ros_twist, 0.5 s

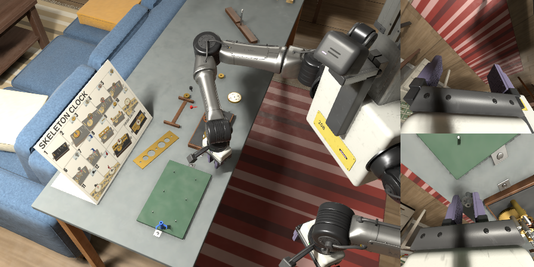R 424 -155 851, 0 0 -100, 36 -93 0, 24. L 377 311 1086, 0 0 -100, 0 -100 0, 94. Base. Camera 731 486 1946, -22 -56 -80, -93 36 0

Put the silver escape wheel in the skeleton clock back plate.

right_twist: {linear: {x: 0.000, y: 0.000, z: -0.010}, angular: {x: 0.01, y: 0.00, z: -0.01}}
right_gripper: {position: 0.024}
left_twist: {linear: {x: 0.000, y: 0.000, z: 0.000}, angular: {x: 0.00, y: 0.00, z: 0.00}}
left_gripper: {position: 0.094}
cmd_vel: {linear: {x: 0.000, y: 0.000}, angular: {z: 0.000}}
